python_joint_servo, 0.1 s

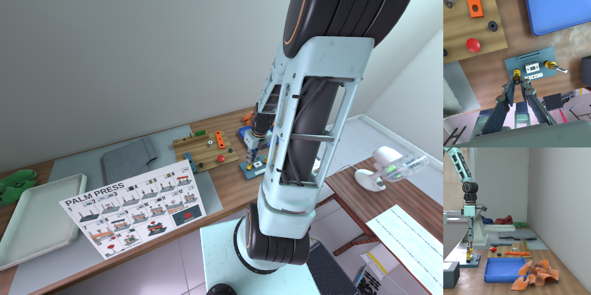R joints 18 22 -1 129 0 29 -30, 375 -117 133, 0 0 -100, 19 -98 0, 16. Torso joints 406. Base. Camera -6 119 736, 62 -13 -78, -21 -98 0
arm.servo_j([0.317, 0.376, -0.009, 2.260, 0.002, 0.503, -0.519])
arm.gripper.move(0.016)
torso.move(0.406)
base.move(0.000, 0.000, 0.000)

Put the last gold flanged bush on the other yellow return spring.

arm.servo_j([0.318, 0.379, -0.009, 2.264, 0.002, 0.496, -0.519])
arm.gripper.move(0.000)
